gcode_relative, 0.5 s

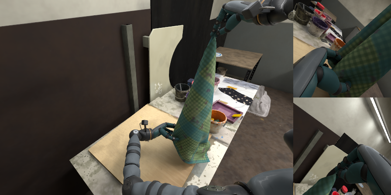R 467 89 693, 59 19 -79, 75 23 62, 0, tips 15 42 124, 24 47 125, 5 47 125, -10 43 56, -22 42 51. L 441 177 205, -41 -89 -21, -91 42 0, 42, tips 15 -18 124, 23 -77 126, 6 -73 126, -10 -40 66, -21 -39 60. Camera -48 347 803, 81 -2 -58, -5 -100 -3

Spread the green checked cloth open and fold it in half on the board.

T2 G91 G1 X-7.8 Y3.4 Z-0.1 A0.0 B0.0 C0.0 S21.3
T2 M100 (thumb) 0.0 -4.6 0.1
T2 M100 (index) 0.0 8.6 0.1
T2 M100 (middle) 0.0 8.7 0.3
